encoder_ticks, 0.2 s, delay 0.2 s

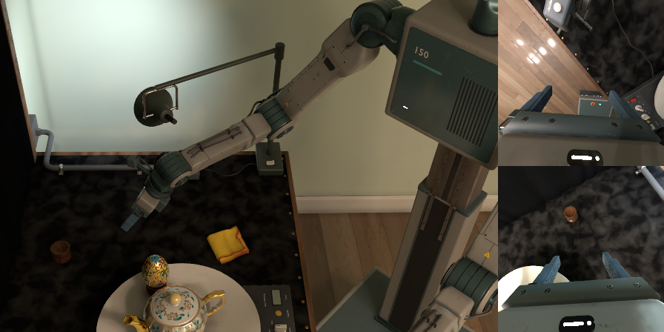R joints 13 29 85 4 -79 -115, 595 -551 186, 30 -42 -86, -90 -42 -12, 82. L joints 43 0 59 0 -102 0, 724 239 236, 0 0 -100, 0 -100 0, 110. Torso joints 937. Camera 1374 432 1543, -57 -45 -69, -66 75 6
2195,2377,3015,2096,1152,739,82,2538,2048,2720,2047,887,2049,110,937

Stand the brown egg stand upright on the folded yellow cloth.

2281,2394,2905,2063,1289,576,82,2537,2048,2721,2048,886,2049,110,937
